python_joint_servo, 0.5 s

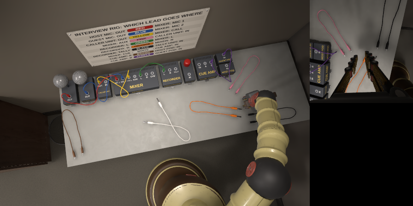R joints 22 18 32 85 -3 32 -136, 635 -247 124, 19 -11 -98, -88 -46 -12, 26. Torso joints 201. Base. Camera 327 219 1294, 21 3 -98, 11 -99 -1
arm.servo_j([0.377, 0.309, 0.557, 1.486, -0.055, 0.566, -2.371])
arm.gripper.move(0.026)
torso.move(0.201)
base.move(0.000, 0.000, 0.000)

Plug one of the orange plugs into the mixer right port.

arm.servo_j([0.384, 0.441, 0.517, 1.386, -0.097, 0.768, -2.223])
